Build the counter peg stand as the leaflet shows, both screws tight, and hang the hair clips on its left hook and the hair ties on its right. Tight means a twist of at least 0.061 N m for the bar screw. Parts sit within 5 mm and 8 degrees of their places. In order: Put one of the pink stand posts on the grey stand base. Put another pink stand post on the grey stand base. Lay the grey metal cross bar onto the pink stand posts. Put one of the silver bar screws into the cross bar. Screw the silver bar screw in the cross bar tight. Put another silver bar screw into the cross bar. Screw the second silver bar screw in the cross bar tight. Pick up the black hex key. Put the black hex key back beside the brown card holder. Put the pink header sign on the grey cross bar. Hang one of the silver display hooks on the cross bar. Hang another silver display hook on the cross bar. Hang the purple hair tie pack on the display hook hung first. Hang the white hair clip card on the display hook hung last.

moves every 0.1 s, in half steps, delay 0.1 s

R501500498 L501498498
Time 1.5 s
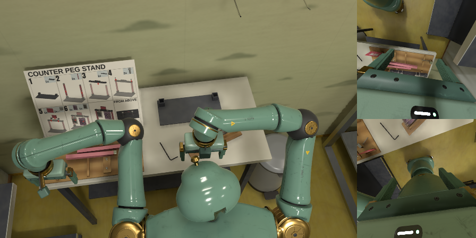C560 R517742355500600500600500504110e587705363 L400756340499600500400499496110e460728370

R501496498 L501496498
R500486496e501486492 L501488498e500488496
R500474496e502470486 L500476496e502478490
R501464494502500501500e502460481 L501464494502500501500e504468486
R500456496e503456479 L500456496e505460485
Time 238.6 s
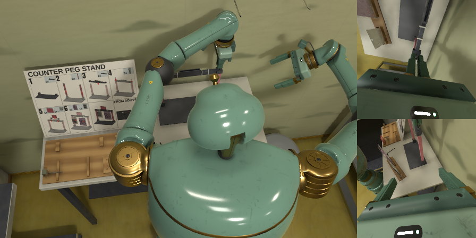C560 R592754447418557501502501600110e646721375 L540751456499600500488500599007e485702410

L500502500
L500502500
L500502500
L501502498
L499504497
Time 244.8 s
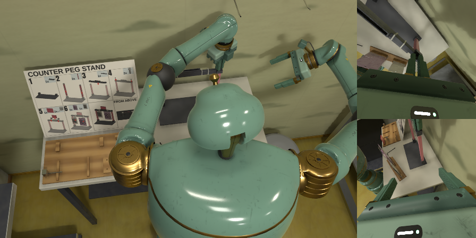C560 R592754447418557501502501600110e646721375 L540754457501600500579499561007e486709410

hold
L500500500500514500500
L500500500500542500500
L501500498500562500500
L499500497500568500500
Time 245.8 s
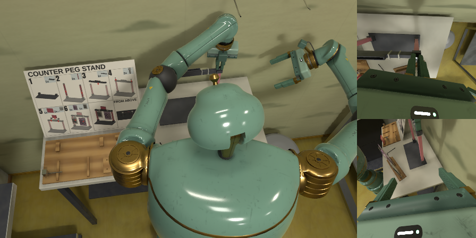C560 R592754447418557501502501600110e646721375 L540754457500600500599500486007e487712409

L500500500500568500500
L501500498500568500500
L501500498500568500500
L500500500500568500500
L501500498500566500500
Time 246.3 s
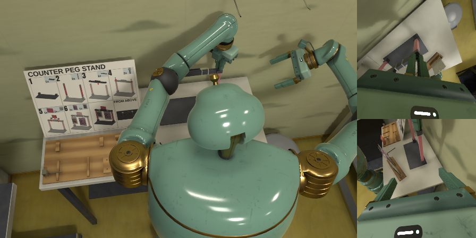C560 R592754447418557501502501600110e646721375 L540754457501600500571499430007e488714409

L501500498500566500500
L500500500500552500500
L500500500500526500500
hold
hold
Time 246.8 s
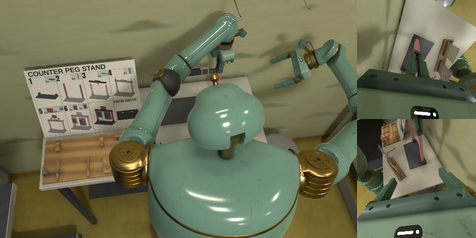C560 R592754447418557501502501600110e646721375 L541754457500600499529499404007e489715408

L500500500500500500515
L500498500500500500507
hold
hold
hold
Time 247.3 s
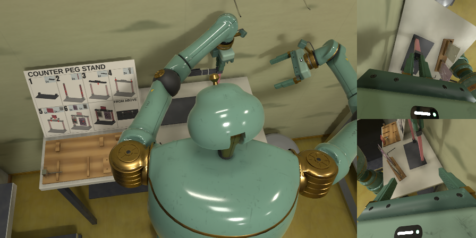C560 R592754447418557501502501600110e646721375 L541754457500600499529499404014e490715408

L499500497
hold
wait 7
L500498500500486500500
L500498500500462500500
L501498498500444500500
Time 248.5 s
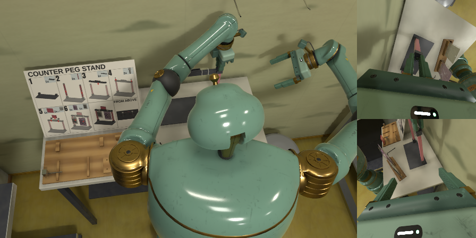C560 R592754447418557501502501600110e646721375 L541754457500600499533499406014e489715408

L499498497500438500500
L499498497500438500500
L499500497500440500500
L499500497500440500500
L498498499500438500500
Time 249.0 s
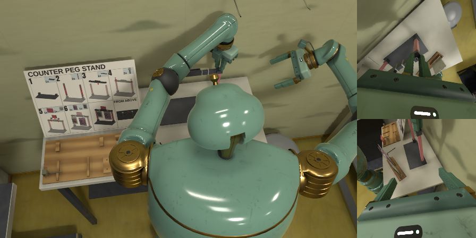C560 R592754447418557501502501600110e646721375 L541754457501600499578499437014e488714409

L500498500500438500500
L501500498500438500500
L501498498500440500500
L498498499500440500500
L498498499500438500500
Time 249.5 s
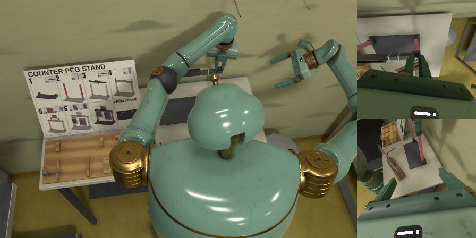C560 R592754447418557501502501600110e646721375 L540754457501600500600499490014e487713409

L501498498500438500500
L501500498500438500500
L499500497500440500500
L498498499500440500500
L498498499500438500500
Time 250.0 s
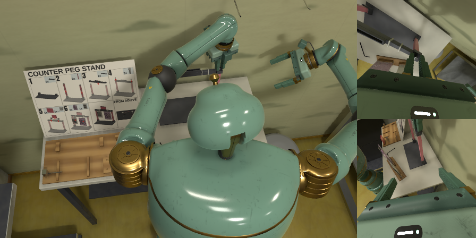C560 R592754447418557501502501600110e646721375 L540754457501600500589499546014e486711410

L500498500500438500500
L501500498500440500500
L501500498500440500500
L498498499500438500500
L500498500498438499500
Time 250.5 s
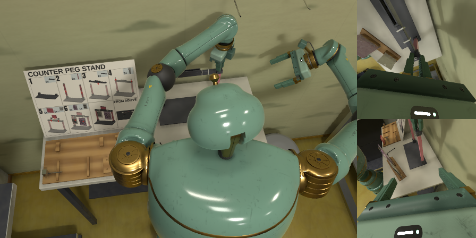C560 R592754447418557501502501600110e646721375 L540754457500600501549499587014e485710410

L501498498498438499500
L501498498500438500500
L498500499500440500500
L498500499500440500500
L498498499500452500500
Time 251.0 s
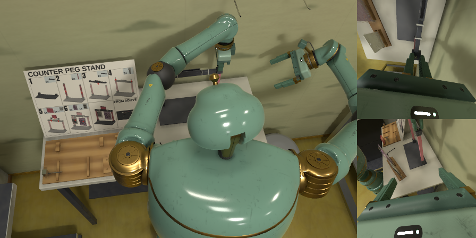C560 R592754447418557501502501600110e646721375 L540754456500600501492499600014e485708410

hold
L501498498500494500500
hold
hold
hold
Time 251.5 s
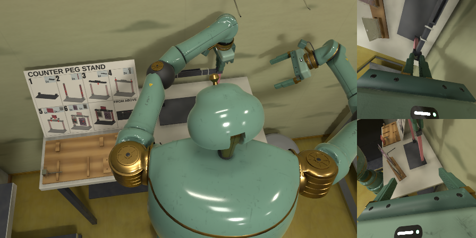C560 R592754447418557501502501600110e646721375 L540754456500600501471499596014e485707410

hold
hold
L499500497500502500486
hold
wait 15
L500500500500516500500
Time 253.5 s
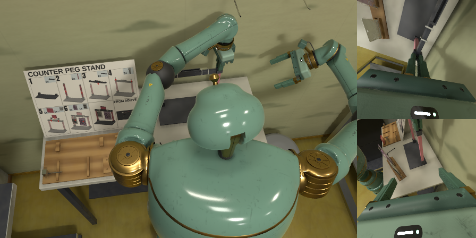C560 R592754447418557501502501600110e646721375 L540754456500600501471499596007e485707410

L500500500500548500500
L498500499500572500500
L498498499500580500500
L501498498500580500500
L501498498502578501500
